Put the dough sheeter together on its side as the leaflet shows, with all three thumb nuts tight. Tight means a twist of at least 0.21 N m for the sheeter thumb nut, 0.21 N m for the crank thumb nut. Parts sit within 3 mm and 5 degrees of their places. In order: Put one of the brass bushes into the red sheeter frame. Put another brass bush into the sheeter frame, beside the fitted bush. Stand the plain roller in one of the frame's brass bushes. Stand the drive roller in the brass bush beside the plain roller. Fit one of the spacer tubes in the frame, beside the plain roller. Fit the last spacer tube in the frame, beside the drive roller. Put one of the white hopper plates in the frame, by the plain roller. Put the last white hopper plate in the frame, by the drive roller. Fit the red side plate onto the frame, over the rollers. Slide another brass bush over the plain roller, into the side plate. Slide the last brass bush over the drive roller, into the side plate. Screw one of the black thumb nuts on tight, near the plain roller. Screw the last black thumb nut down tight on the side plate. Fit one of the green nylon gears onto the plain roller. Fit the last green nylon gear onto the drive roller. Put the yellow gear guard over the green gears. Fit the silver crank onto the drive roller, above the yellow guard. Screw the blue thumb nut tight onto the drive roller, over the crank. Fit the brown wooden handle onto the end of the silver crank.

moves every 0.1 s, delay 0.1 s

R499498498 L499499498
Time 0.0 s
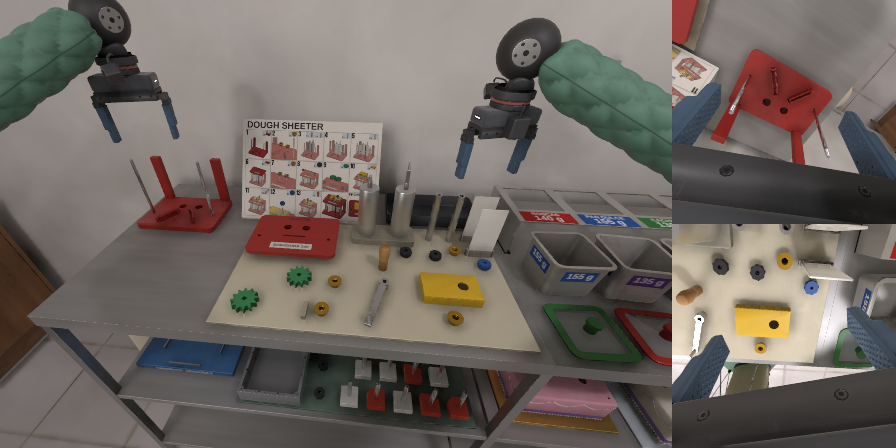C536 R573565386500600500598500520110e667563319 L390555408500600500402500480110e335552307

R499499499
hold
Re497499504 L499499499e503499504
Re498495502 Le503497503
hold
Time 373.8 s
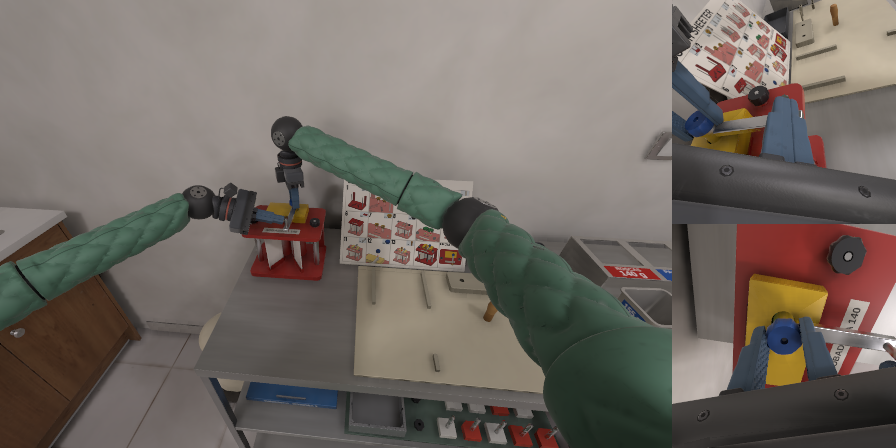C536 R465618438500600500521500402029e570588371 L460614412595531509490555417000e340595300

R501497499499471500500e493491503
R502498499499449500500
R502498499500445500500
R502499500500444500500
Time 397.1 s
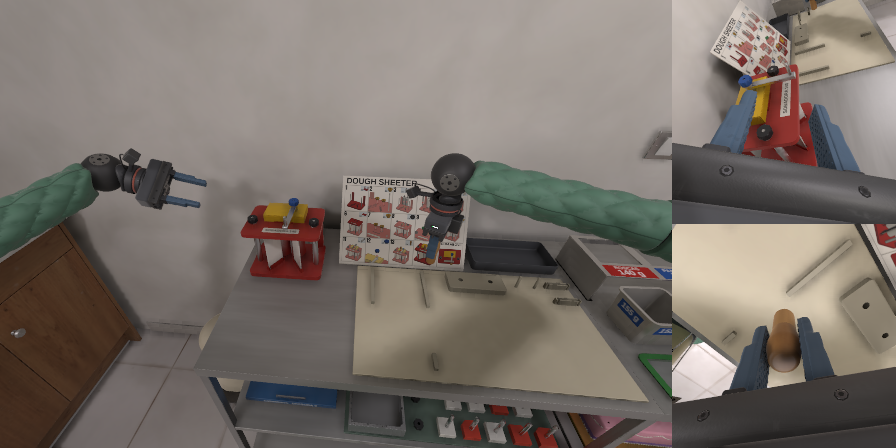C536 R554620388500600500553500585026e665572320 L412591409595531508490555417050e322583283

R441468514500492500500
R440467514500491500500e448498552
R439468514500491500500
R439468515501491500500
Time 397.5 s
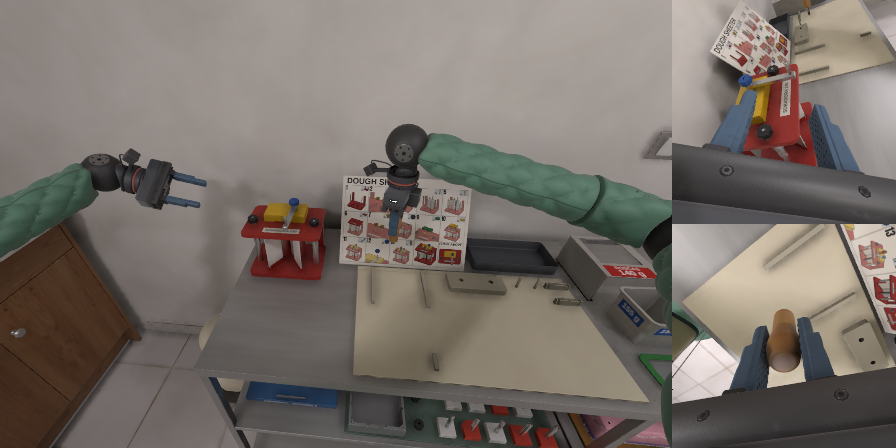C536 R530607395501600500542500591026e646573341 L412591408595531508490555417050e322583283

R440471516501491500500
R438471516501491501500
R438474514500491501500 L501498499
R438478514500491500500e436488533
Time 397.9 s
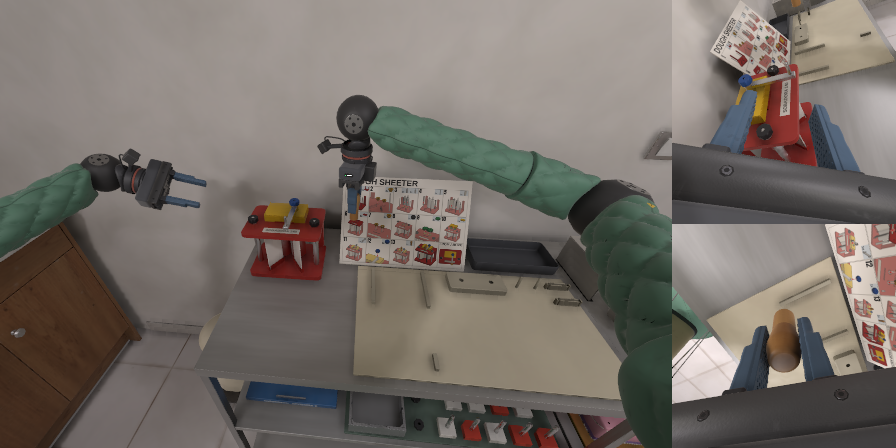C536 R504595402500600500530500595026e623570358 L412591408595531508490555417050e322583283

R438482514501491500500e439470529
R437490515501490500500e441458525
R441500514501491501500e445473519
R451511513501493501500e448495515
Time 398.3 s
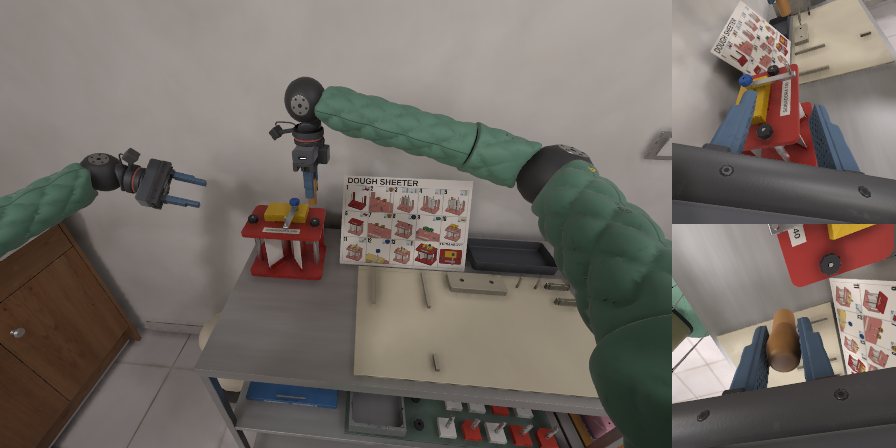C536 R478589408501600500517500599026e600558370 L412590408595531508490555417050e322582282

R464517510501495501500e459509510
R478522507500496501500e472514506
R487520504
R495516502
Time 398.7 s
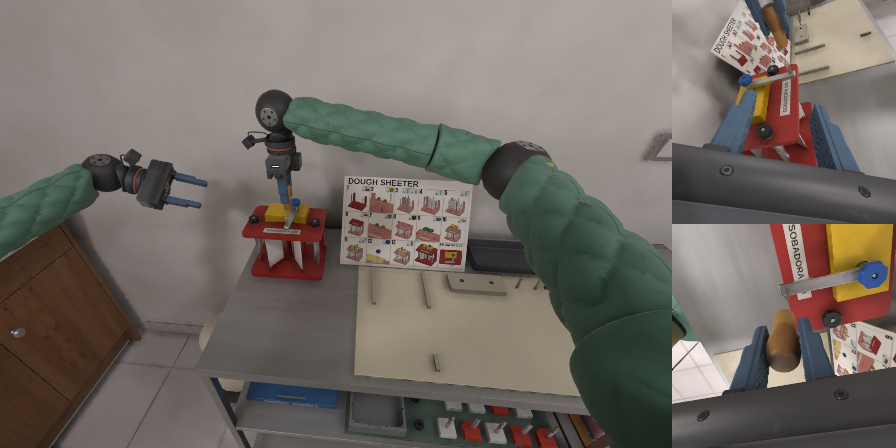C536 R464597412501600500509500600026e585558374 L413591408595531509490555417050e323583282

R498510500501499500500
R500506499
R500503499
hold
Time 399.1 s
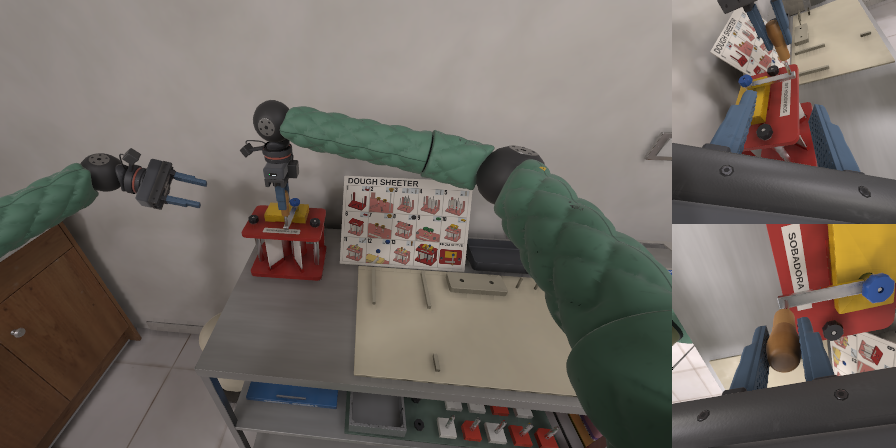C536 R462602412501600501509499600026e583561374 L412591408595531509490555417050e323583282

hold
hold
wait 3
R502499498
R503499498
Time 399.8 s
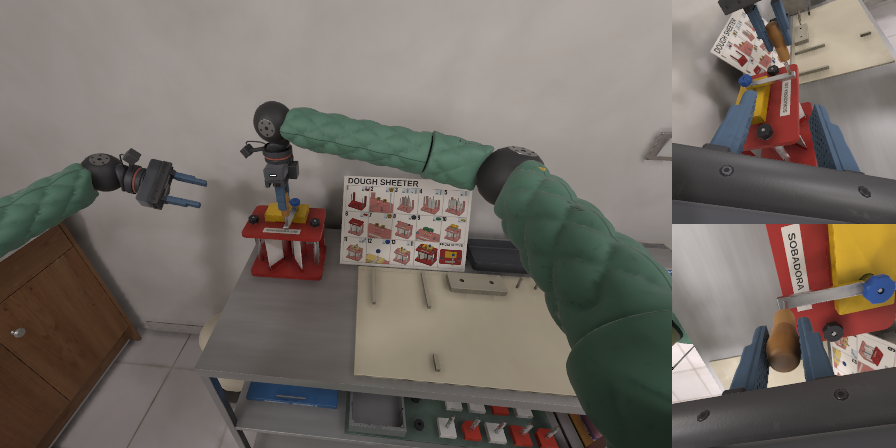C536 R462602412501600501509499600026e583561374 L412591408595531509490555417050e323583282

hold
R503498499
R502498499
hold
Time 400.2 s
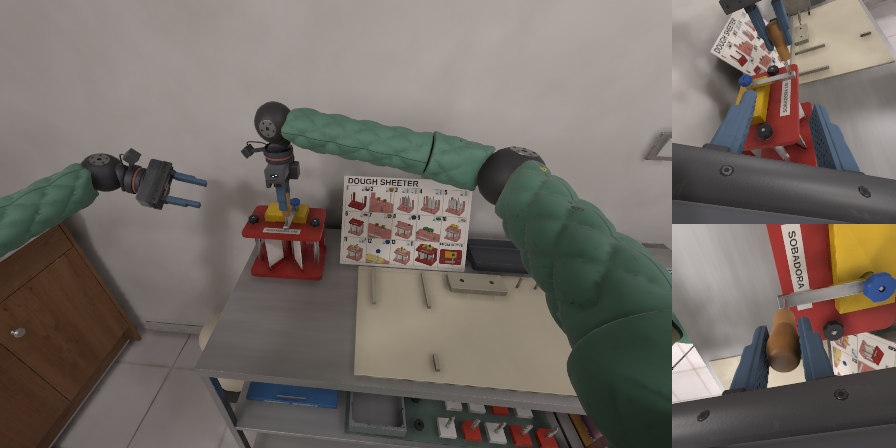C536 R463602412501600501509499600026e583561374 L412591408595531509490555417050e323583282

R500499499
R499500500499500500500
R499501500
R500502500
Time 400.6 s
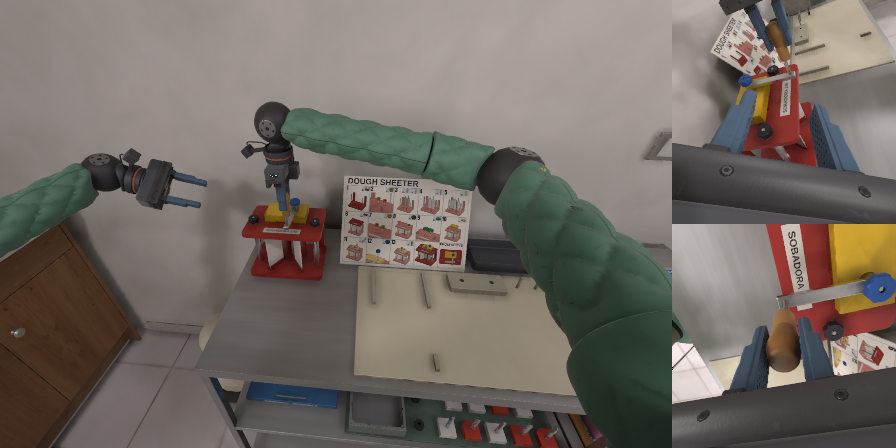C536 R462603412501600500509500600026e583561374 L412591408595531509490555417050e323583282

R501504500
R502504499
R502504499
R501504499
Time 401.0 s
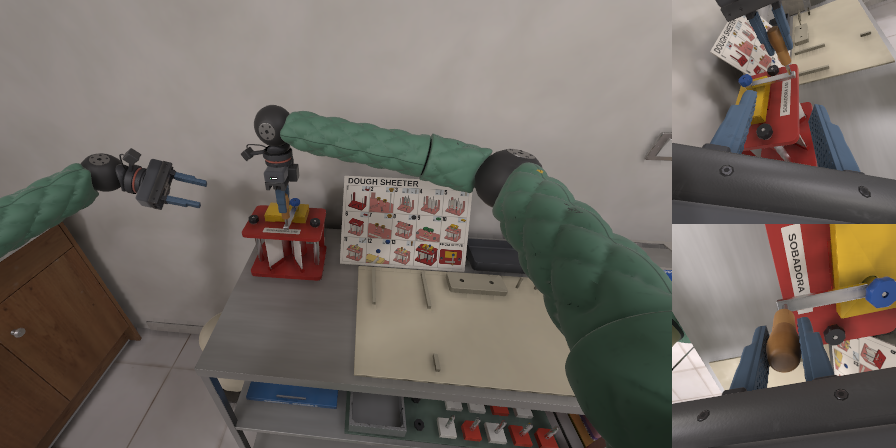C536 R462605413501600500509500600026e582562374 L413591408595531509490555417050e323583282

R501505499
R502505499
R503504499
R503504499
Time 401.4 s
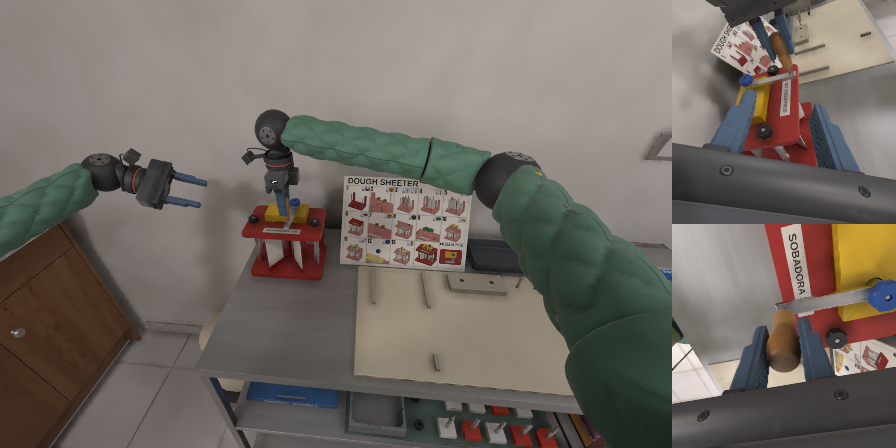C536 R462607413501600500509500600026e582564374 L412591408595531509490555417050e323583282

R502504498
R502505498
R502505499
R502505499
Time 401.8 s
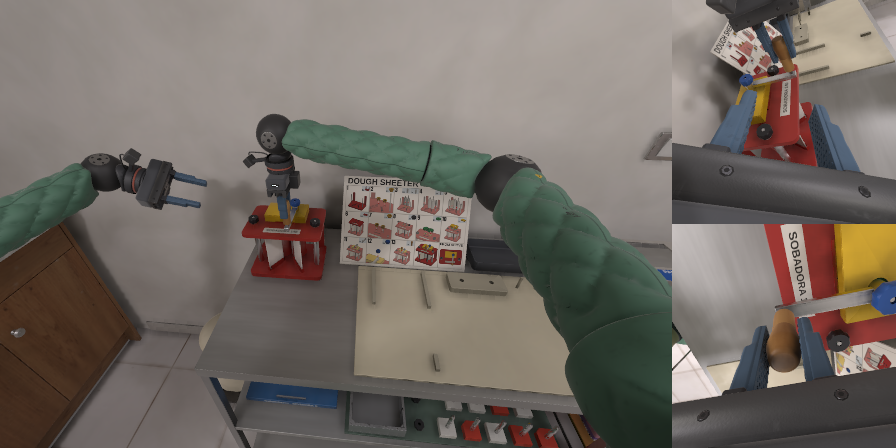C536 R462610413501600500509500600026e583565374 L412591408595531509490555417050e323583282

R502504499
R501503499
R501500499
hold
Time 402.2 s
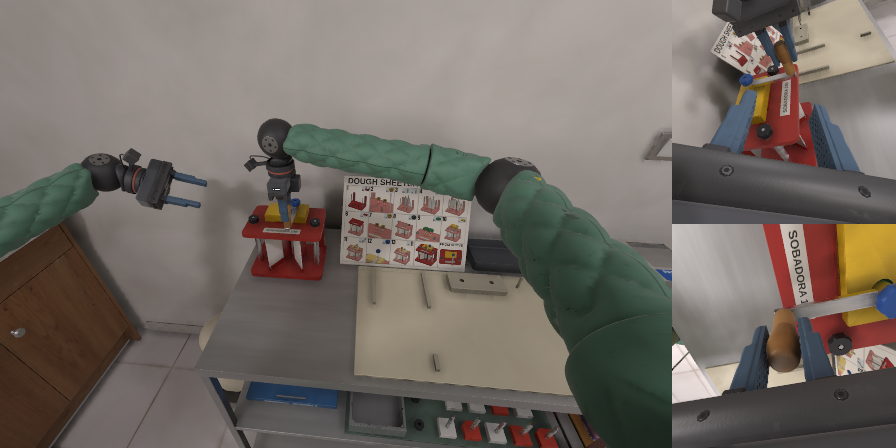C536 R463612413501600500509500600026e583566374 L412591408595531509490555417050e323583282

hold
hold
R501500499500500501515
R501500499500500501514
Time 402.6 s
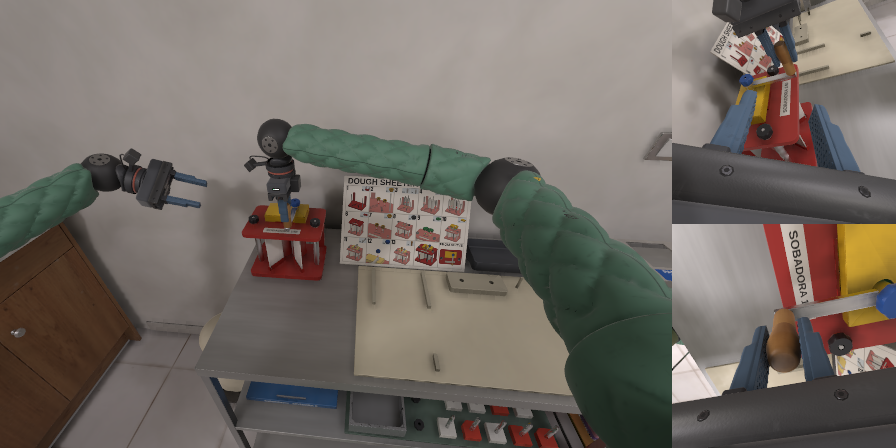C536 R463612413501600500509500600026e583566374 L412591408595531509490555417050e323583283

hold
hold
hold
hold
hold
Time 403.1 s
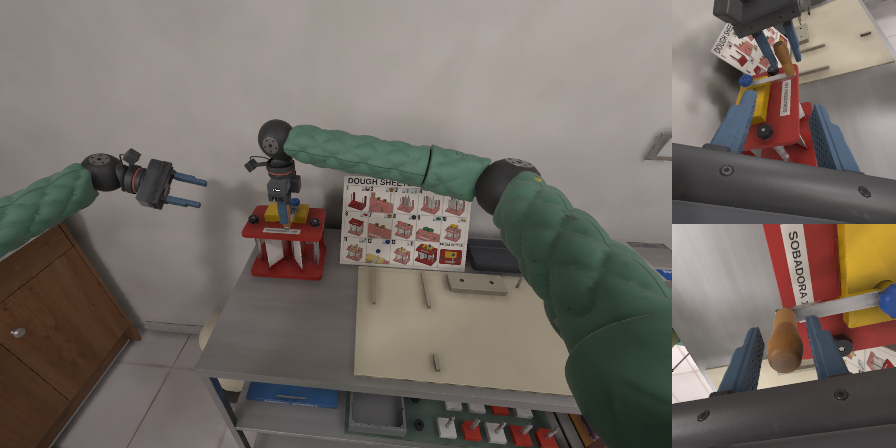C536 R463612413500600500509500600040e583567374 L412591408595531509490555417050e323583282

R502492499
R502481499
R501469499
R501461499
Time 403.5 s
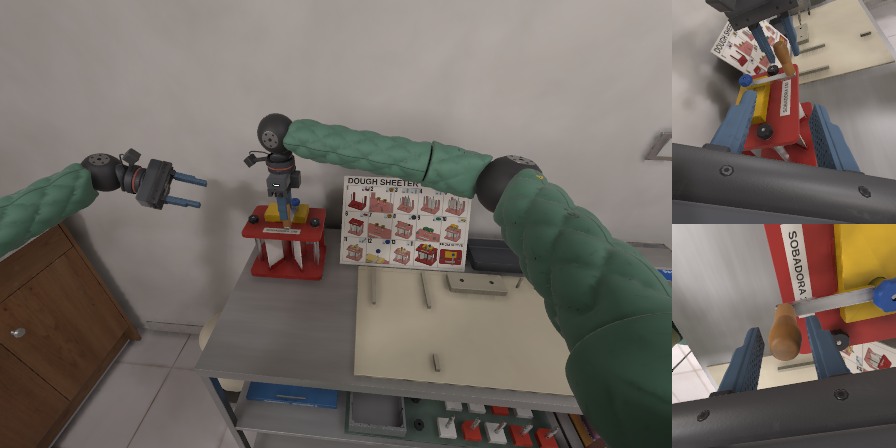C536 R463607413500600500509500600040e583565374 L412591408595531509490555417050e323583282

R507458498
R517462497
R531473497
R544485496
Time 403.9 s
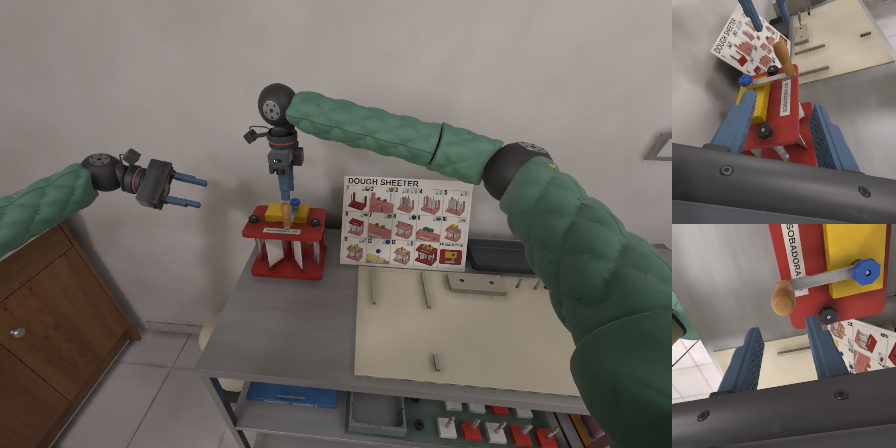C536 R467592412500600500508500600040e585559374 L413591408595530509490555417050e323583282

R551494495
R552497494
R543497495
R530497496
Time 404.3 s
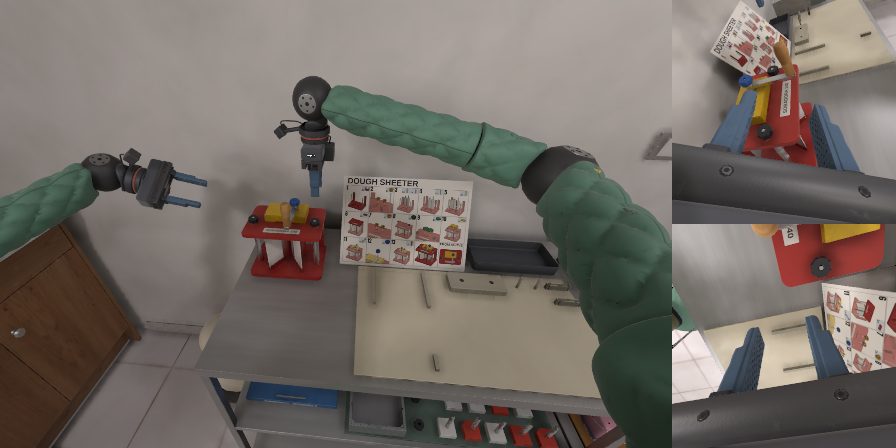C536 R486590410499600500509500600040e602559369 L412591408595531509490555417050e322583282

R516498497
R506499498
hold
hold
